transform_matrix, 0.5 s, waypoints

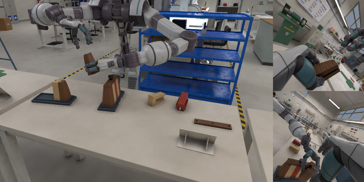R 652 47 364, 8 37 -93, 20 91 37, 94, tips 21 1 153, 30 115 155, 6 115 155. L 674 102 240, -19 -94 -29, -98 20 -2, 36, tips 22 -29 153, 30 -84 155, 6 -86 154. Base. Camera 1639 748 627, -84 -31 -44, -35 94 1
right matrix: -0.977 0.201 0.076 0.652 0.215 0.905 0.367 0.047 0.005 0.375 -0.927 0.364; gripper: 0.094; thumb: 0.021 0.001 0.153; index: 0.030 0.115 0.155; middle: 0.006 0.115 0.155
left matrix: -0.074 -0.979 -0.188 0.674 -0.282 0.202 -0.938 0.102 0.957 -0.016 -0.291 0.240; gripper: 0.036; thumb: 0.022 -0.029 0.153; index: 0.030 -0.084 0.155; middle: 0.006 -0.086 0.154
base: 0.000 0.000 0.000

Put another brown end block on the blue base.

right matrix: -0.972 0.227 0.065 0.656 0.234 0.896 0.378 0.058 0.028 0.383 -0.924 0.331; gripper: 0.079; thumb: 0.021 0.011 0.153; index: 0.030 0.108 0.154; middle: 0.006 0.107 0.154
left matrix: -0.074 -0.979 -0.188 0.673 -0.283 0.202 -0.938 0.102 0.956 -0.016 -0.292 0.239; gripper: 0.021; thumb: 0.026 -0.064 0.141; index: 0.029 -0.059 0.146; middle: 0.006 -0.073 0.150
